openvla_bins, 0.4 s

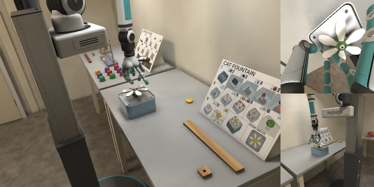R -35 -77 1306, 14 88 46, -92 29 -26, 36, tips 0 -29 147, 112 -36 130, 12 17 147, -17 23 147, -86 -28 147. Base. Camera 686, -14 -88 -45

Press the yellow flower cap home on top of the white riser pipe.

181 120 119 136 191 161 58 128 128 128 128 128 128 128 128 128 128 128 128 128 128 128 128 128 128
